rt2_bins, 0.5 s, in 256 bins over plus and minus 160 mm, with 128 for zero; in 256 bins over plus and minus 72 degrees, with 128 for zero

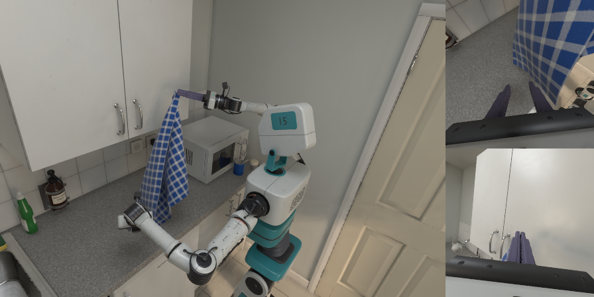R 539 156 672, 80 58 13, 59 -81 -2, 2. L 444 497 150, 47 -33 -82, -58 -82 0, 50. Camera -302 992 1031, 50 -73 -47, -79 -60 10

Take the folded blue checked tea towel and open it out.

0 124 53 98 118 141 116 248 128 128 128 128 128 128 155
